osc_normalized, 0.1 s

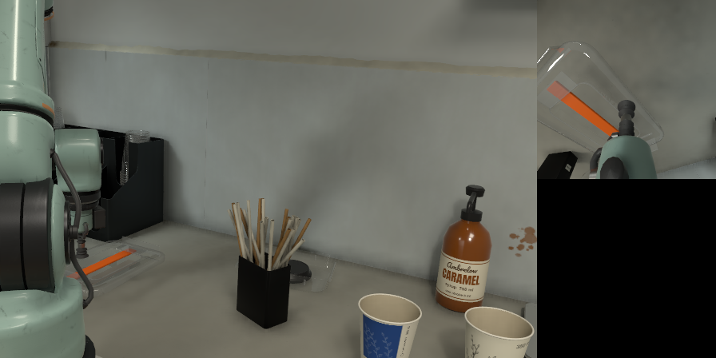R 585 167 64, 0 0 -100, 40 92 0, 0. Camera -86 -525 451, 88 42 -24, 44 -90 5

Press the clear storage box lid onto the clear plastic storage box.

[0.003, -0.003, 0.004, 0.000, 0.000, 0.000, 1.00]
